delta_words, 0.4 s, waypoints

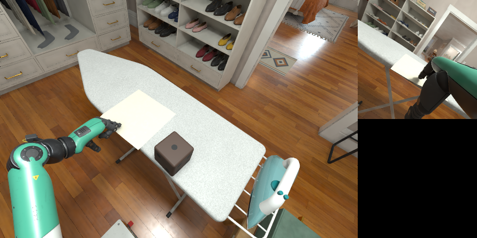R -222 596 345, 24 92 31, 57 -39 72, 71, tips 22 -6 154, 22 117 156, 9 55 92. Camera 1477, 8 79 60, 99 -11 0

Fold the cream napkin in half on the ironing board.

R left 4 down 2 away 12 tipaway 5 tipright 4 close 2t500503499i500502498m500499500
